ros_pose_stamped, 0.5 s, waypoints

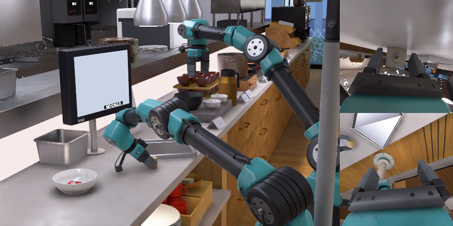R 698 -463 353, 0 0 -100, 0 -100 0, 94. L 724 -133 29, -36 -62 -70, 87 -50 0, 62. Camera -441 1324 666, 57 -79 -23, -81 -58 -2
right_pose: {position: {x: 0.6980, y: -0.4635, z: 0.3534}, orientation: {x: -1.000, y: 0.000, z: 0.000, w: 0.000}}
right_gripper: {position: 0.0940}
left_pose: {position: {x: 0.7242, y: -0.1325, z: 0.0292}, orientation: {x: 0.798, y: 0.460, z: -0.336, w: 0.196}}
left_gripper: {position: 0.0616}

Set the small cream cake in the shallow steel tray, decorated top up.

right_pose: {position: {x: 0.6981, y: -0.4637, z: 0.3533}, orientation: {x: -1.000, y: 0.000, z: 0.000, w: 0.000}}
left_pose: {position: {x: 0.7263, y: -0.1286, z: 0.0292}, orientation: {x: 0.762, y: 0.437, z: -0.414, w: 0.240}}
